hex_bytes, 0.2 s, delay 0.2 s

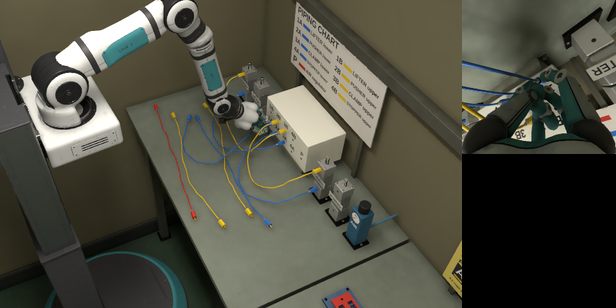R 115 1328 1395, 63 71 31, 64 -70 31, 24, tips 0 32 89, 15 -4 147, -3 -11 124, 8 -14 107, -15 -5 147. Base. Camera 1398, 0 73 68, 100 0 0

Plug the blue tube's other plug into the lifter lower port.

8B07C966380888077ACF1800800800800800800800800800800800800800800800800800800
